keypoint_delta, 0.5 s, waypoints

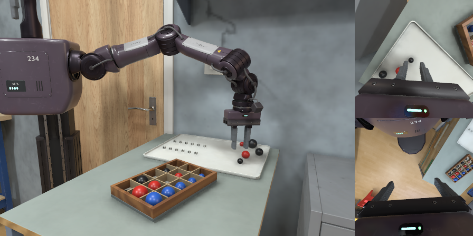R -500 -134 699, 0 100 0, 99 0 10, 110. L 214 261 794, -1 100 0, -99 -1 -15, 32. Base. Camera 336, 0 21 98, 100 -1 0

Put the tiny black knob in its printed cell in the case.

R500500500500500501500500501 L508515507503501500503500501 B500500500
